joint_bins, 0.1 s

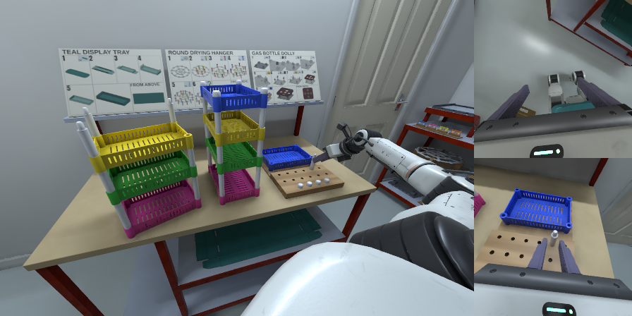R joints 121 116 -111 64 -91 48 -20, 278 -874 107, 58 -41 -71, -57 -82 0, 30. L joints 101 36 -71 130 -66 103 -81, 281 117 232, 0 0 -100, 0 -100 0, 128. Torso joints 355. Base. Head -51 30. Camera 127 -70 529, 55 -67 -50, -77 -63 0

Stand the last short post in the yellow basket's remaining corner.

132 124 120 121 132 124 125 61 128 128 128 128 128 128 128 255 128 128 128 128 128 128
